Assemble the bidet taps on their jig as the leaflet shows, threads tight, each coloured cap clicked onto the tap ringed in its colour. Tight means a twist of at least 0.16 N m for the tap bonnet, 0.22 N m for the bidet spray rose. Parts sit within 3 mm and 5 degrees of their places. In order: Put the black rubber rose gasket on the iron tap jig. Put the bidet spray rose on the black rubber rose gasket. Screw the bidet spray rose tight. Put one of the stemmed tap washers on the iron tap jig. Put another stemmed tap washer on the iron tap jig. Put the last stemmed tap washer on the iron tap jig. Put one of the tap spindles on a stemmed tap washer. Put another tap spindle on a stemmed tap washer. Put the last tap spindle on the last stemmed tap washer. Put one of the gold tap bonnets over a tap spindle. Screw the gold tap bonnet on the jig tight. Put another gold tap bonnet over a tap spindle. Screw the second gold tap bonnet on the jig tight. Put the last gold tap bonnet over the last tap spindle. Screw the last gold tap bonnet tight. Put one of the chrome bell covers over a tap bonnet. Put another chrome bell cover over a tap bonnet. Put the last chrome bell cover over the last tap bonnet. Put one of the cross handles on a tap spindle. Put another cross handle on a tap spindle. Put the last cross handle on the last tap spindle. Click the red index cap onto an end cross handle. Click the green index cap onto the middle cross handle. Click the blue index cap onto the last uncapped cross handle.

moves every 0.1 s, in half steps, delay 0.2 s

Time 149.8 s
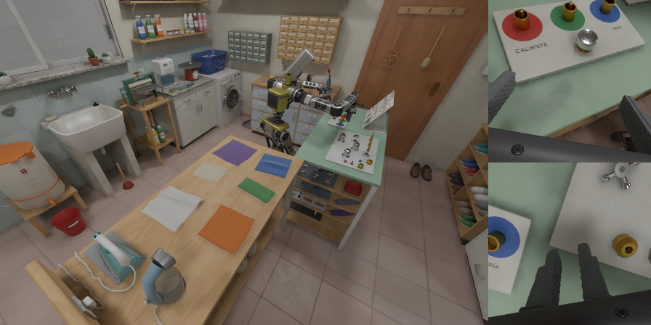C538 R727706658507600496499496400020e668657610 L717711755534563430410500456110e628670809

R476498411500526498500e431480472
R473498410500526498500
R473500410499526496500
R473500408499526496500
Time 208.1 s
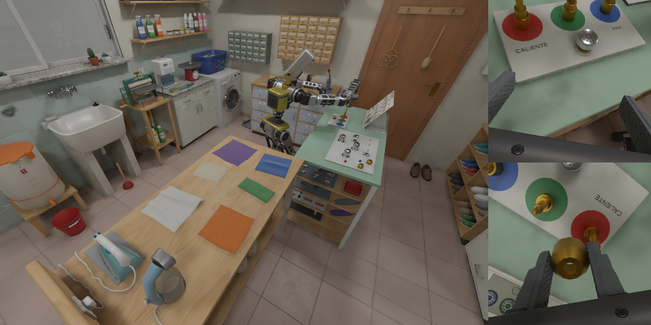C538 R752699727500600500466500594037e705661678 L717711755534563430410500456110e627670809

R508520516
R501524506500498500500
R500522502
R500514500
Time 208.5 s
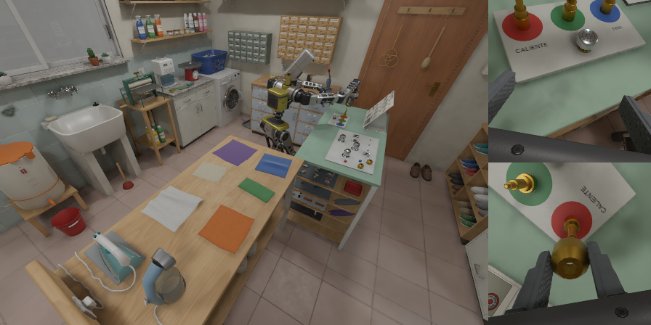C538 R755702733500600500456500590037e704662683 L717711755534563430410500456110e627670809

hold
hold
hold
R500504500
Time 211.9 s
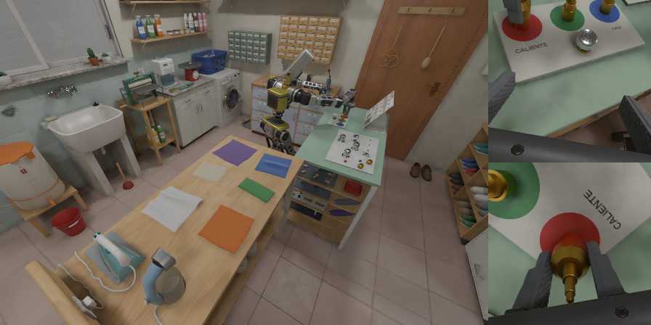C538 R755723733500600500456500590037e704672682 L716711755534563430410500456110e628670809

hold
hold
hold
hold
R500504500
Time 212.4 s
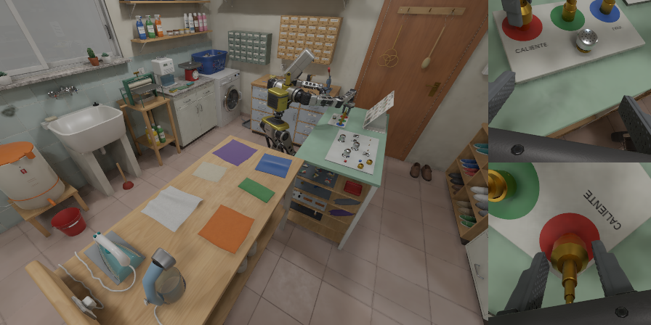C538 R755724733500600500456500590047e704672682 L717711755534563430410500456110e627670809

R500510500500500500496
hold
R500502500500500500496
hold
R500500500500500500496
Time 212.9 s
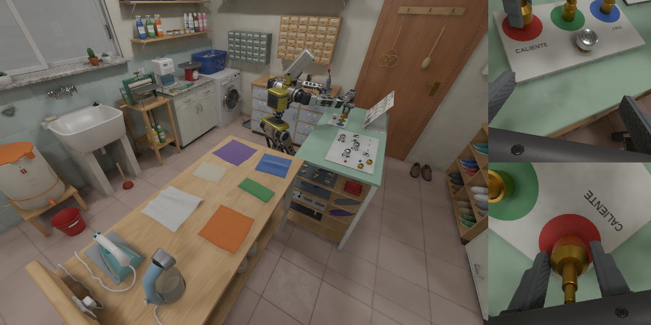C538 R755725733500600500456500590039e704672682 L717711755534563430410500456110e627670809

hold
R500500500500500500496
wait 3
R500500502500522500500
R500502502500548500500
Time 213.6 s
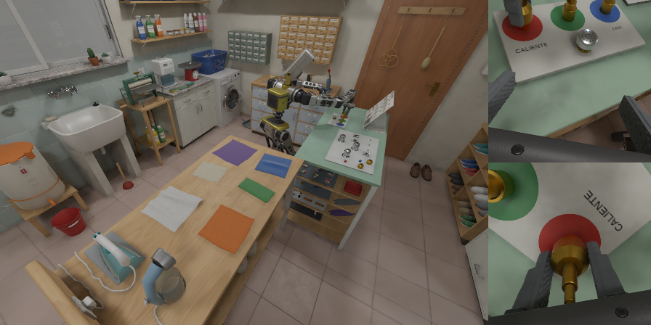C538 R755725733500600500456500590037e704672682 L717711755534563430410500456110e627670809

R500502500500574500500
R500502500500592500500
R500502500500602500500
R500502500500604500500
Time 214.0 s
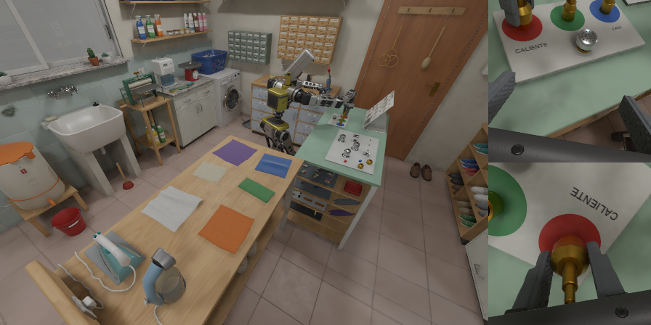C538 R755725733500600500497500600037e704673682 L717711755534563430410500456110e627670809

R502502500500604500500
R502502500500604500500
R502502500500604500500
R501502498500604500500
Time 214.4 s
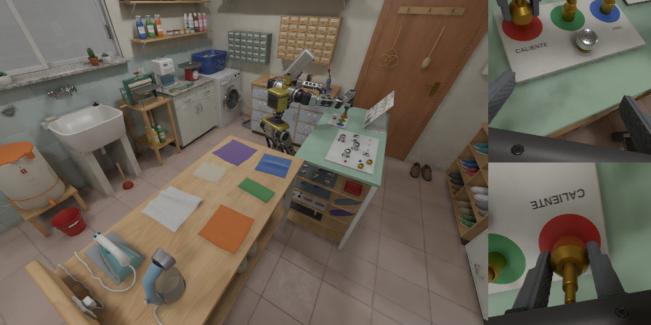C538 R755725733500600500561500580037e704673682 L717711755534563430410500456110e627670809

R501502498500604500500
R501502498500604500500e497510503
R501502498500604500500e497512503
R500502498500604500500
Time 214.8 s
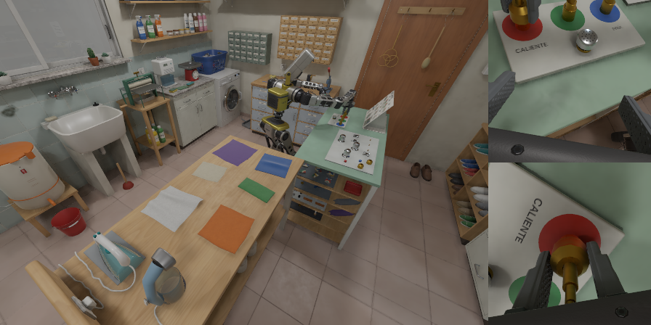C538 R755725733500600500600500504037e703675683 L717711755534563430410500456110e627670809

R500502498500604500500
R500502498500604500500
R500502498500604500500
R500502498500604500500
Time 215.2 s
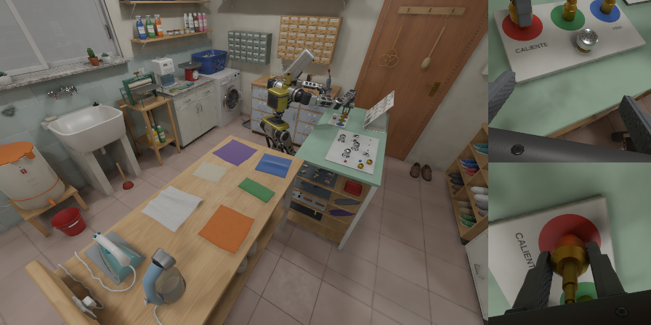C538 R755725733500600500580500439037e703676683 L717711755534563430410500456110e628670809

R500504498500604500500
R500504500500604500500
R500504500500604500500
R500504498500604500500
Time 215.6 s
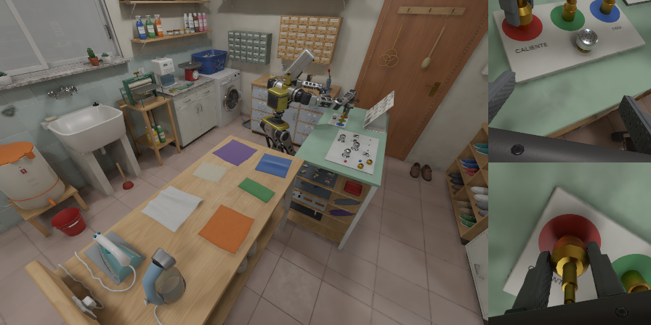C538 R755725733500600500503500400037e703677684 L717711755534563430410500456110e628670809

R500504498500604500500
R500504498500602500500
R500504500500602500500e495514505
R500504500500604500500e495516505
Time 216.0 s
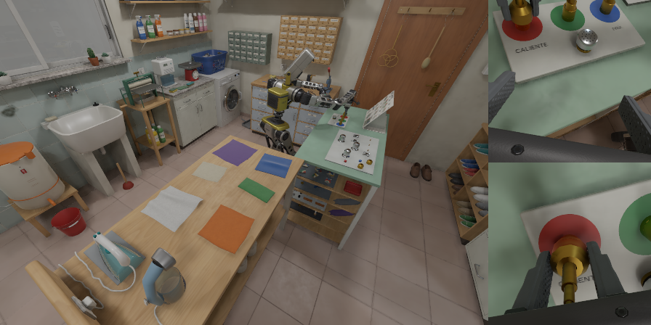C538 R755725733500600500432500427037e702678684 L717711755534563430410500456110e627670809

R500504500500604500500e495512503
R500504500500600500500
R500504500500582500500
R500504500500560500500
